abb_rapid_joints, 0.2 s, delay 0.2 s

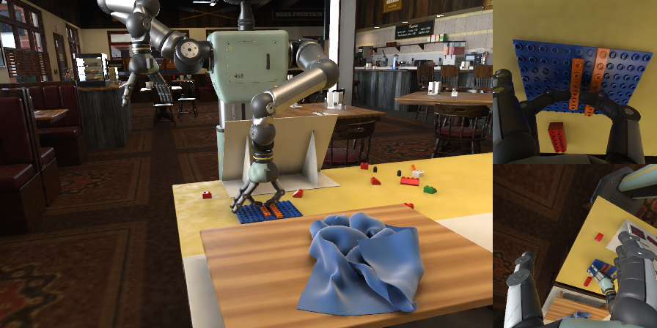R joints 26 131 -9 143 -70 38 17, 279 -403 349, 0 0 -100, -49 87 0, 126, tips 0 -75 145, 23 74 147, 0 74 147, -23 74 147. L joints 79 -5 -103 62 -74 -5 68, 525 -73 23, 0 0 -100, 0 100 0, 10, tips 0 15 128, 23 -95 135, 0 -13 129, -23 -98 133. Torso joints 732. Base. Camera 1552 -350 450, -94 21 -26, 22 97 -3
T_ROB_R: MoveAbsJ [26.2,130.6,-9.2,142.7,-70.3,38.0,17.0], vmax, fine, tool0;
T_ROB_R: g_MoveTo 126.1;
T_ROB_R: Set_thumb [0.0,-75.3,145.1];
T_ROB_R: Set_index [23.0,73.6,146.7];
T_ROB_R: Set_middle [0.0,73.6,146.7];
T_ROB_R: Set_ring [-23.0,73.6,146.7];
T_ROB_L: MoveAbsJ [78.6,-5.3,-102.8,62.2,-74.3,-4.5,67.9], vmax, fine, tool0;
T_ROB_L: g_MoveTo 9.7;
T_ROB_L: Set_thumb [0.0,14.9,127.7];
T_ROB_L: Set_index [23.0,-95.2,135.4];
T_ROB_L: Set_middle [0.0,-12.5,129.4];
T_ROB_L: Set_ring [-23.0,-97.6,133.2];
Set_torso [732.3];
Set_base [0.0,0.0,0.0];

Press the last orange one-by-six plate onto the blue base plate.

T_ROB_R: MoveAbsJ [26.3,130.6,-9.0,142.7,-70.3,38.1,17.1], vmax, fine, tool0;
T_ROB_L: MoveAbsJ [83.9,-3.0,-106.3,69.1,-72.9,0.0,72.4], vmax, fine, tool0;
T_ROB_L: g_MoveTo 27.9;
T_ROB_L: Set_thumb [0.0,24.2,129.2];
T_ROB_L: Set_index [23.0,-102.7,129.1];
T_ROB_L: Set_middle [0.0,-22.3,130.8];
T_ROB_L: Set_ring [-23.0,-101.7,129.6];
Set_torso [731.5];
Set_base [0.0,-0.2,0.0];
